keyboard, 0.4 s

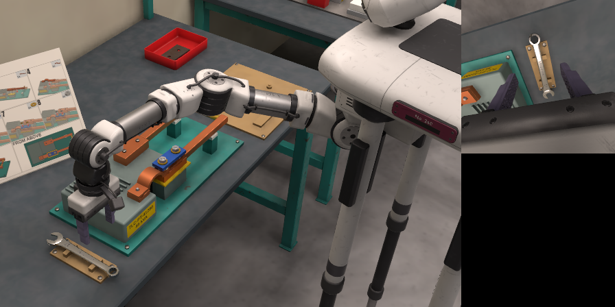R -247 1044 1001, -1 100 -1, -55 -2 -83, 70. Base. Camera 2044, 3 63 77, 100 -5 0

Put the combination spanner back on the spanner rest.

> d1 r44
